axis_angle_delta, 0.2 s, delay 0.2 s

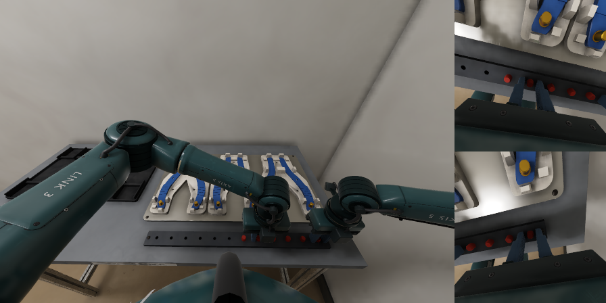R 312 -267 889, 0 0 -100, -1 -100 0, 23. L 312 -92 888, 1 1 -100, 0 -100 -1, 23. Base. Camera 116 1 1363, 79 1 -62, 1 -100 0

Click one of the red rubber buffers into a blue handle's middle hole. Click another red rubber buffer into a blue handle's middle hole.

right position: 0.1 0.0 -0.2; rotation: 0.05 -0.66 -0.75 0.1; gripper: 0.0
left position: 0.0 0.0 -0.1; rotation: -0.77 -0.63 0.04 0.1; gripper: 0.0
base: 0.0 0.0 0.0
